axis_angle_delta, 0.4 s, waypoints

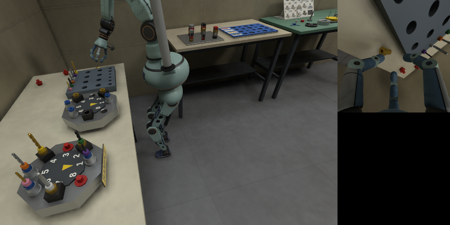R 398 -76 944, 46 34 -82, 66 49 57, 49, tips 0 -32 147, 28 16 147, -28 16 146. Base. Camera -39 1194 1437, -3 -77 -63, -100 8 -5

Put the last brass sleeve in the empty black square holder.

position: 0.3 -1.1 -2.8; rotation: 0.25 -0.66 -0.71 0.7; gripper: 4.9; index: 0.0 0.0 0.0; middle: 0.0 0.0 0.0
base: 0.0 0.0 0.0
